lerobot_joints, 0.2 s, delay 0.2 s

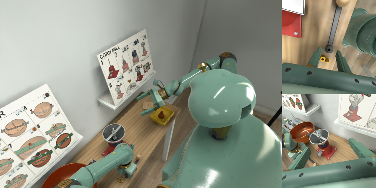R joints 119 65 -135 130 25 -12 -111, 454 -152 297, 54 70 -47, 79 -61 0, 109. L joints 77 26 -112 107 86 -80 30, 349 91 36, 0 0 -100, -99 -11 0, 40. Torso joints 389. Base. Camera 32 344 954, 49 -57 -66, -76 -65 0
{"right_j1.pos": 119.3, "right_j2.pos": 65.5, "right_j3.pos": -134.7, "right_j4.pos": 130.4, "right_j5.pos": 24.7, "right_j6.pos": -11.8, "right_j7.pos": -111.0, "right_grip.pos": 99, "left_j1.pos": 76.5, "left_j2.pos": 25.6, "left_j3.pos": -112.5, "left_j4.pos": 107.4, "left_j5.pos": 86.0, "left_j6.pos": -80.0, "left_j7.pos": 29.8, "left_grip.pos": 37, "t1.pos": 388.6, "forward.pos": 0.0, "left.pos": 0.0, "turn_left.pos": 0.0}

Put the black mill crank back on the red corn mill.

{"right_j1.pos": 119.3, "right_j2.pos": 65.5, "right_j3.pos": -134.7, "right_j4.pos": 130.4, "right_j5.pos": 24.6, "right_j6.pos": -11.8, "right_j7.pos": -111.0, "right_grip.pos": 99, "left_j1.pos": 74.0, "left_j2.pos": 25.0, "left_j3.pos": -112.7, "left_j4.pos": 104.6, "left_j5.pos": 83.4, "left_j6.pos": -78.2, "left_j7.pos": 28.3, "left_grip.pos": 37, "t1.pos": 388.6, "forward.pos": -0.1, "left.pos": 0.1, "turn_left.pos": 0.0}
